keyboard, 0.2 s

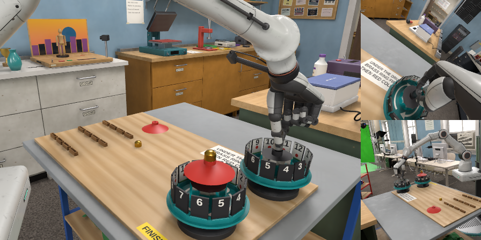R 269 301 711, -2 100 0, 74 2 68, 5, tips 14 48 176, 28 85 178, 10 63 99, -14 59 88, -31 58 79. Base. Camera 465, 1 34 94, 100 -2 0

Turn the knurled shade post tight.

> x5 thumb 3 0 0 index -1 0 1
